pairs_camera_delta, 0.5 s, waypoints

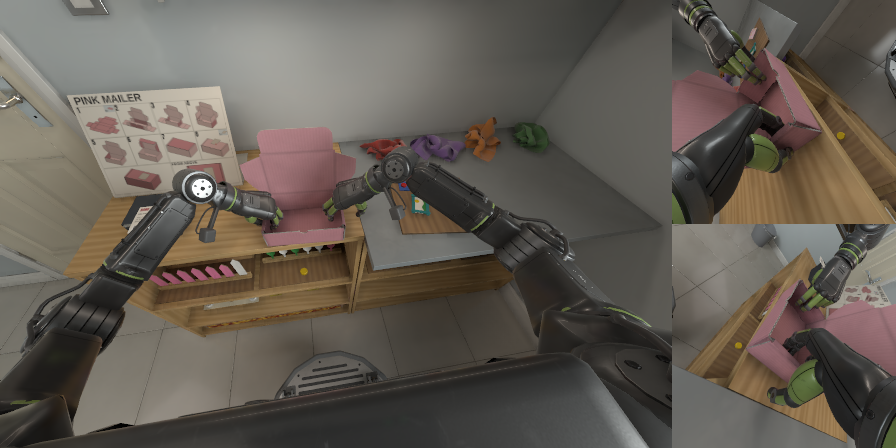R 29 -27 646, -2 39 92, -99 8 -6, 64, tips 15 11 124, 23 90 125, 6 89 125, -10 40 66, -22 39 59. L -196 1 644, -7 39 92, -99 10 -12, 4, tips 15 -39 123, 25 -57 125, 6 -58 124, -10 -43 56, -22 -42 51. Base. Head -8 52. Camera 542, 0 -62 -79

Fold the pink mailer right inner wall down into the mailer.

R: position x=-12 y=+4 z=+4 rotation rx=+0.2 ry=+2.2 rz=-1.8 grip=-18 thumb thumb_x=+0 thumb_y=+8 thumb_z=-1 index index_x=+0 index_y=-11 index_z=+0 middle middle_x=+0 middle_y=-10 middle_z=+0 ring ring_x=+0 ring_y=+1 ring_z=-2 little little_x=+1 little_y=+0 little_z=-2 | L: position x=-1 y=+4 z=+4 rotation rx=-0.5 ry=-0.1 rz=+0.2 grip=-4 thumb thumb_x=+4 thumb_y=-25 thumb_z=-12 index index_x=-4 index_y=+13 index_z=-5 middle middle_x=-1 middle_y=+11 middle_z=-5 ring ring_x=+0 ring_y=+1 ring_z=+0 little little_x=+0 little_y=+0 little_z=+0 | base forward=+0 left=+0 turn_left=+0.0
